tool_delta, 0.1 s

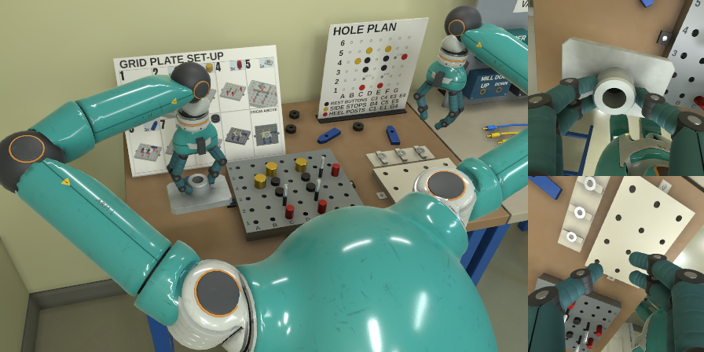R 430 599 932, 1 100 -1, 70 -1 -71, 27, tips 0 -23 146, 12 22 146, -12 22 147. L -118 640 725, 0 100 0, 90 0 44, 35, tips 0 26 145, 12 -26 146, -12 -26 146. Base. Camera 787, 2 65 76, 100 -3 0

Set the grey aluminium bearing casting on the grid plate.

R500500500500500500501t500500500i500501500m500500500 L503543488501500501486t500471488i500523492m500522492 B500500500
